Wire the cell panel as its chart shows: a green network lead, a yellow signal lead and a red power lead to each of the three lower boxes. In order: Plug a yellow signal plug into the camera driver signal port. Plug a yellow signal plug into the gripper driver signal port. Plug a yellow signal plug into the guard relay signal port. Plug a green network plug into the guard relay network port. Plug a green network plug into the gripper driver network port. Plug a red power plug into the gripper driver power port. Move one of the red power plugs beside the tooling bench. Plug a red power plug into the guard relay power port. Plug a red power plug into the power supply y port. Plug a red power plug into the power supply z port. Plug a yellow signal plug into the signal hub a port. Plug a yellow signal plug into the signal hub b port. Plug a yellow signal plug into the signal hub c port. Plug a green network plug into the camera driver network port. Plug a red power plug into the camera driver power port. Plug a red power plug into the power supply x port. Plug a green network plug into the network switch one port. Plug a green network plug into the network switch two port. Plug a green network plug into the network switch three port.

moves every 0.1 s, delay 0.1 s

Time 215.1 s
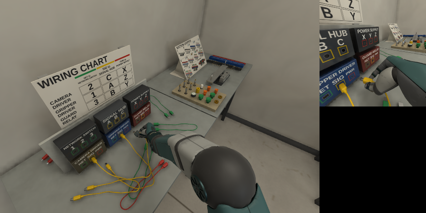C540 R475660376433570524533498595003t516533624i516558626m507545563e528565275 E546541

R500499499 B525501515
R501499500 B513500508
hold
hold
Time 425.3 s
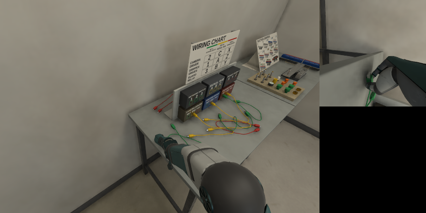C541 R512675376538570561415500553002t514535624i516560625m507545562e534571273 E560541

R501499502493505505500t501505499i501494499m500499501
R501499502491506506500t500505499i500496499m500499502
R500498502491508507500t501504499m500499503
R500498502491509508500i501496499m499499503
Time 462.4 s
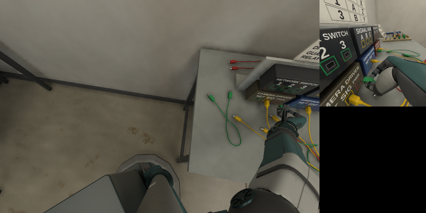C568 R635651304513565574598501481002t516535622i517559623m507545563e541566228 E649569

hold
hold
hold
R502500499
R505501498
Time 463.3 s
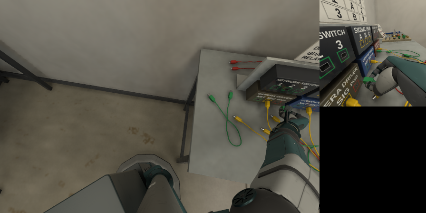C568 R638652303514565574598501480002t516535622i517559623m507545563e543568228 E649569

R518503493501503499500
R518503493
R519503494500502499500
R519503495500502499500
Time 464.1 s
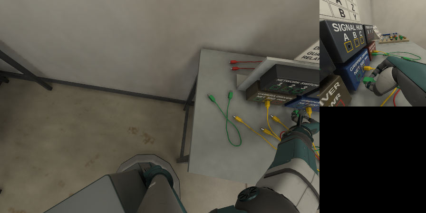C568 R653655299520565574597499475002t517535622i517559623m507545563e550578227 E649569

R509502507
R505501505
R502501503
hold
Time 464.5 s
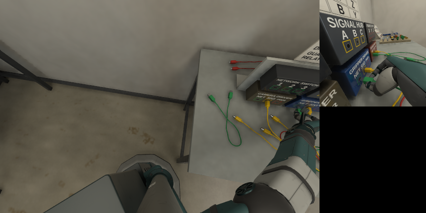C568 R657657302520565574597499475002t517535622i517559623m507545563e551584228 E649569

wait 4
R500499499
hold
hold
hold
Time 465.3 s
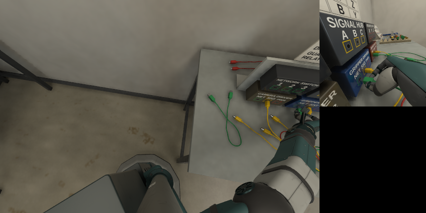C568 R657657302520564574597499475002t517535622i517559623m507545563e552584228 E649569

R501500500499500501500
R502501500499500503500
R502501500499501503500
R501501501
R500499502500500501500
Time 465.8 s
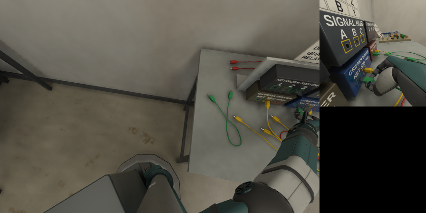C568 R658657302518566573597501475002t517535622i517559623m507545563e552586228 E649569

R500499502
R500499502
hold
R500499502500500501500
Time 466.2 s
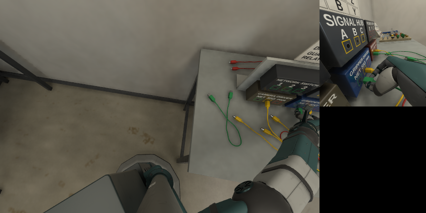C568 R658657303517566573597502475002t517535622i517559623m507545563e552586229 E649569

hold
R500500502
hold
R500500502
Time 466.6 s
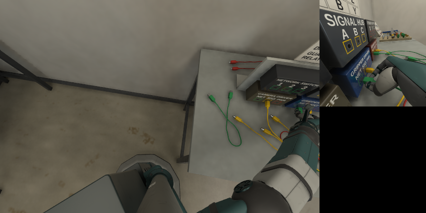C568 R658657303517566573597503475002t517535622i517559623m507545563e552587229 E649569

R501500502
hold
R500500500 B500500500
hold
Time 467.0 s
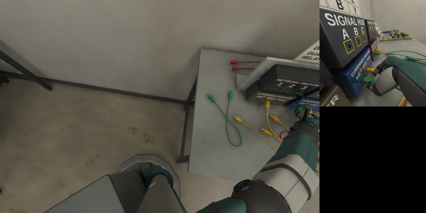C568 R658657304517566573597503475002t516535622i517559623m507545563e552588229 E649569

hold
hold
hold
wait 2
R500500500500500498500
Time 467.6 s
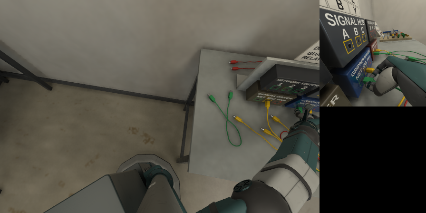C568 R658657304517566573597503475002t516535622i517559623m507545563e552587229 E649569

R500500501501499496500
R500501501501498494500
R500501500501498492500
R500501500501498492500
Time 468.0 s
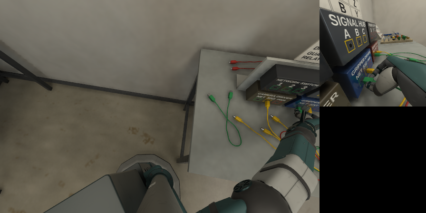C568 R659657304520564574597497477002t516535622i517559623m507545563e552587229 E649569

R500501501500498493500
R500500501500498493500
R499500501501498492500
R500501502501499494500
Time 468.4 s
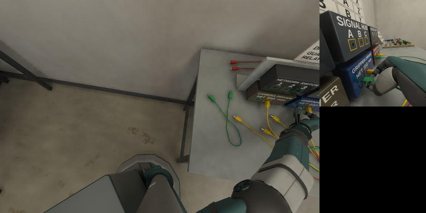C568 R658657304525562575597487479002t517535622i517559623m507545563e552587229 E649569

hold
R501500503
hold
R500500500
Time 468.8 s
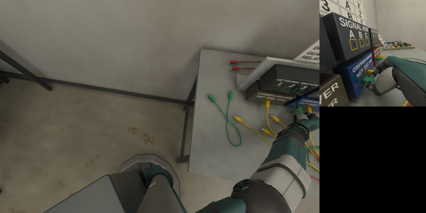C568 R658657304526560575596483480002t517536622i516559623m507545563e552588229 E649569

hold
hold
R501500501
hold
hold
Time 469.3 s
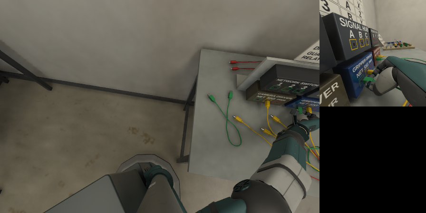C568 R658657304526560575596483480002t518536622i516559624m507545563e552588229 E649569

hold
R501500501500500503500
R501500501500501505500
R501499501500501506500
R501499501500501506500
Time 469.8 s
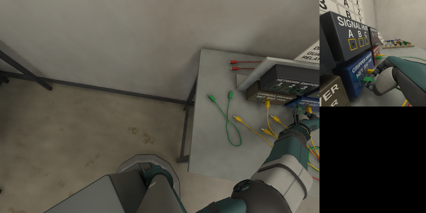C568 R658657304524562575597488479002t518536622i516559624m507545563e552587229 E649569

R501499501500501506500
R501499501500502506500
R501499501500502507500
R501499501499502506500
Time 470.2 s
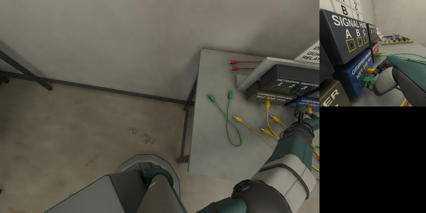C568 R658657304521564574597496477002t517536622i517559624m507545563e552587229 E649569

R501500501499501504500
hold
R500500501500500501500
R500500502
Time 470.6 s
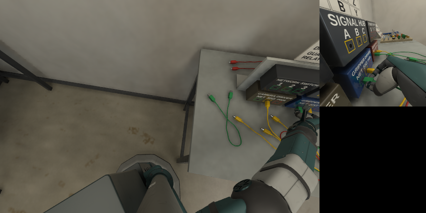C568 R659657304518565574597500476002t517536622i517559624m507545563e552588229 E649569

R501499503
R501500503
R501500503501500501500
R501500503
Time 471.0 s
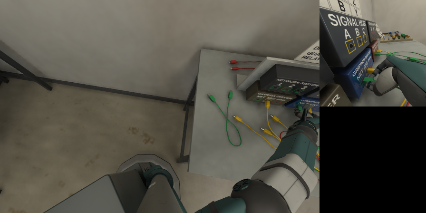C568 R659657305518565574597501476002t516536622i517559624m507545563e552588229 E649569

R501500503
hold
R500501503
hold
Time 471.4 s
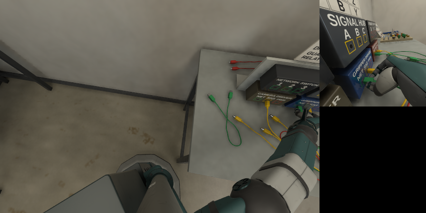C568 R659657305518565574597502475002t515536622i517559624m507545563e552589230 E649569

hold
Ri506469483
hold
R500500502501501501500
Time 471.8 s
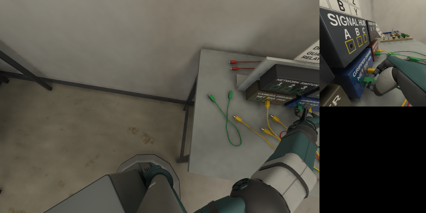C568 R659657305518565574597502475002t515536622i516559623m507545563e552589230 E649569

R500500503502501502500
R499500504502502502500
R499501504503501502500
R499501505503501501500
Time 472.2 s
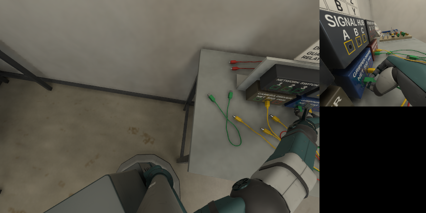C568 R659657306518563575596504474002t515536622i516560623m507545563e552589230 E649569

R499501505502501501500
R500500506501501501500
R500500507501500501500
R500500507501500501500
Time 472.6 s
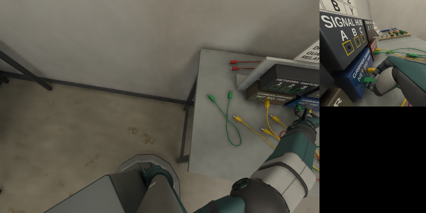C568 R659657306518562577596506472002t514536622i516560623m507545563e552589230 E649569

R500500507
R500500507
R500501507
hold
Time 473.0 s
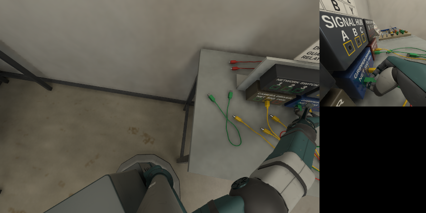C568 R659657307518561577596507472002t514536622i516560623m507545563e552590230 E649569

hold
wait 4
R499500505499499499500
R499500504t509529486
R499500503499499499500
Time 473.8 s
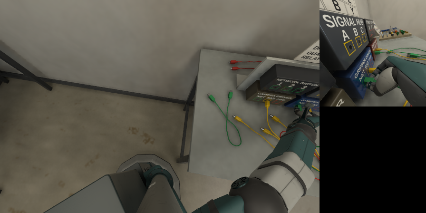C568 R659657307518562577596506472002t514536622i516560623m507545563e552590231 E649569

R499500502
R498499502499499500500
R498499502499499500500
R498499501498499499500
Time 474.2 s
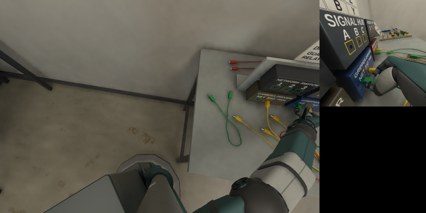C568 R658657306518563576596505473002t515536622i516560623m507545563e552589230 E649569

R498499500
R498499499499499499500
R499499498
R499499498499499500500
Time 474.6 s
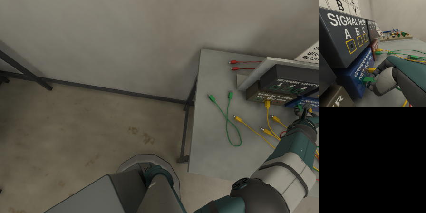C568 R658657306518564575597503474002t517536622i516559623m507545563e552589230 E649569

R499499498499499500500
hold
R499499498500500500500
hold
Rt504530485
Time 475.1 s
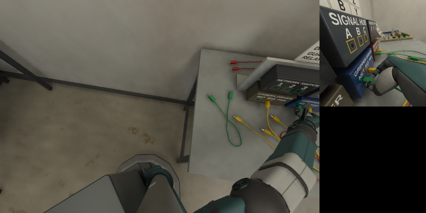C568 R659657306518564574597502475002t517535623i516559623m507545563e552589230 E649569

hold
hold
R499499499500500500500
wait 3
R500499500500500500500
hold
R499499499
hold
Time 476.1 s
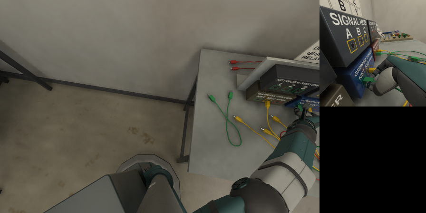C568 R659657306518564574597502475002t517535622i516559623m507545563e552589230 E649569

Rt503523491i505476489
Rt501508497i501491497
Rt500499500i500501500
Rt500497500i500503500
Rt500496500i500504500
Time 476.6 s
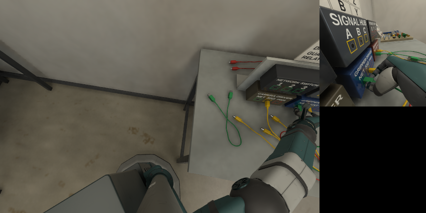C568 R658657306518564574597502475004t516534623i516561624m507545563e552589230 E649569

hold
R500500500
Rt500496501m500499504
R500499499t500495501i500502501m500498507
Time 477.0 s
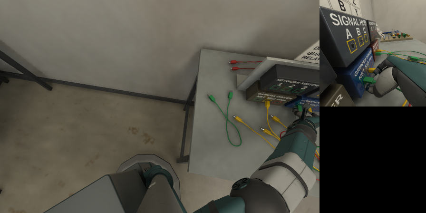C568 R658657306518564574597502475009t516531623i516564624m507545563e552589230 E649569

R498495494500501501500t499496501m500498507
R497490488i499503501m500498504
R496483482499501500500m500499503
R494476478498501500500
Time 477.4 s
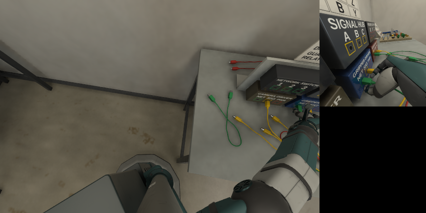C568 R658655304518564574597503474014t516526624i515567625m507542570e552585229 E649569

R490470477497501500500m499500502
R485465479495499501500m499501502
R480465482493498503500
R476466483491497505500
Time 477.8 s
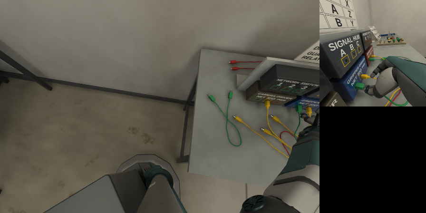C568 R654644294519567572596501473015t515526624i515568625m506542572e547571223 E649569

R473467483490496506500m500501501
R472468483489495506500m500501501
R471475478488494506500
R471484473487494507500
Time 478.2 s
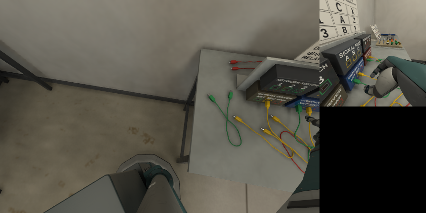C568 R643630286510577563597505478015t515526624i515569625m506543574e538555218 E649569

R472492467486494507500
R474497463487494507500
R476500461488494507500
R478501460488494507500
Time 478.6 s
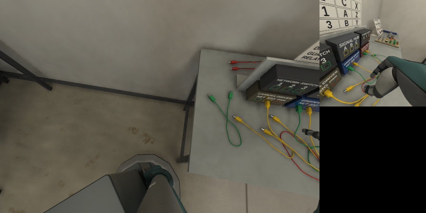C568 R632626273499587549598510485015t515526624i515569625m506543574e530546211 E649569

R479501459489495506500
R480501460490495506500
R481500459490495507500
R482499459490495507500
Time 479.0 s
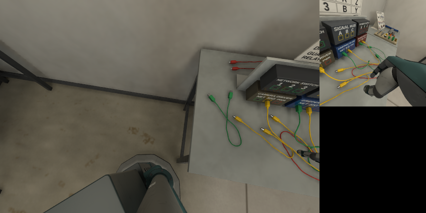C568 R622627256489593534598516490015t515526624i515569625m506543574e525540205 E649569

R483500459491495507500
R485500459492496507500
R486499458493496507500
R487499457493496507500
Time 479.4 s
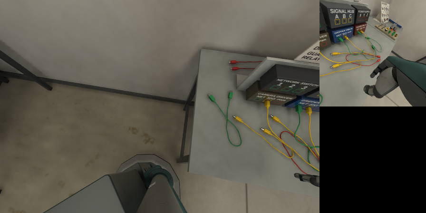C568 R615627238478595522597524494015t515526624i515569625m506543574e521536199 E649569

R489500456494496507500
R491501456494497507500
R492501459495497506500
R492500464496498505500
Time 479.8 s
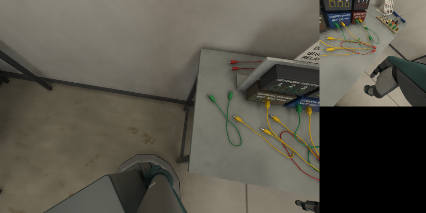C568 R609627220468594512594532496015t515526624i515569625m506543574e518535195 E649569

R494499472497499504500
R497499480498499504500
R500500489
hold
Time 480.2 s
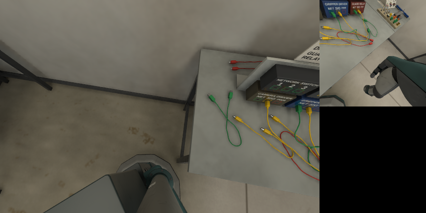C568 R607627209462592507592538496015t515526624i515569625m506543574e518534192 E649569

R500500498
hold
hold
hold
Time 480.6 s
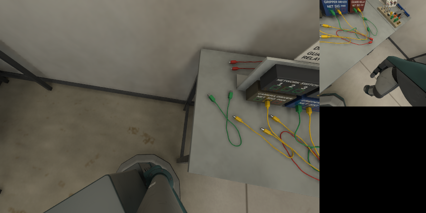C568 R607627207461592507592539496015t515526624i515569625m506543574e518535191 E649569

B505500500
B517500500
B532500500
B541500499
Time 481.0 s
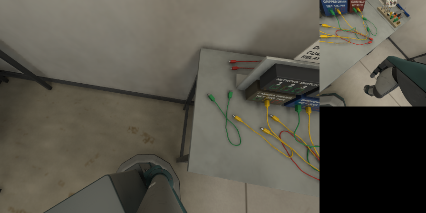C568 R607627207462592506592539496015t515526624i515569625m506543574e519534190 E649569

B539500499
B527500500
B511500502
B503500508
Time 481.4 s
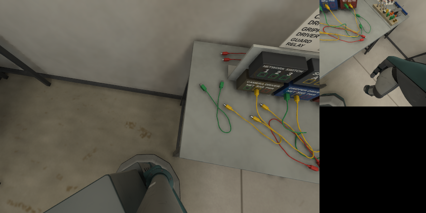C568 R607627208461592507592539496015t515526624i515569625m506543574e518535192 E649569

B504500519
R500500500 B509500531
B513500542
R500500501 B515501552
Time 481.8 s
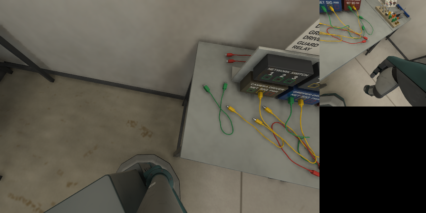C568 R607627208462592507592539496015t515526624i515569625m506543574e518535191 E649569

B518501561
R500500501 B520501567
B522501573
B523502579
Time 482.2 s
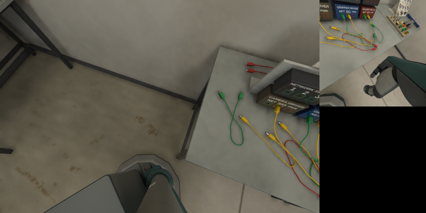C568 R607627208461592507592539496015t515526624i515569625m506543574e519535191 E649569

B524502582
B524502581
B524502580
B524502579
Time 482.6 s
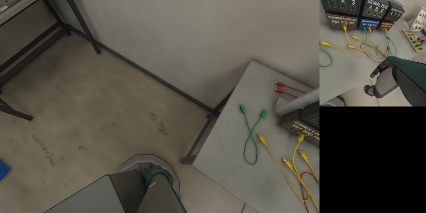C568 R607627208461592507592539496015t515526624i515569625m506543574e519535191 E649569

B523502576
B521501570
B519501563
B517501556
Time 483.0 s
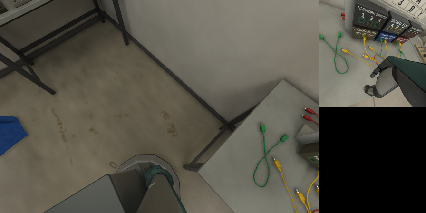C568 R607627208461592507592539496015t515526624i515569625m506543574e518535191 E649569

B514501547
B510501536
R499500500 B507501525
R499500499 B504500514
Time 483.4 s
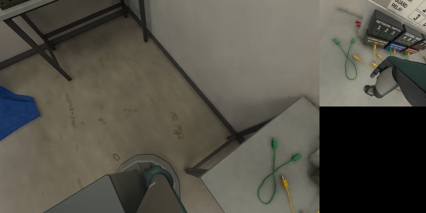C568 R607627208461592507592539496015t515526624i515569625m506543574e518535191 E649569

B503500505
B507500500
B516500500
B525500499
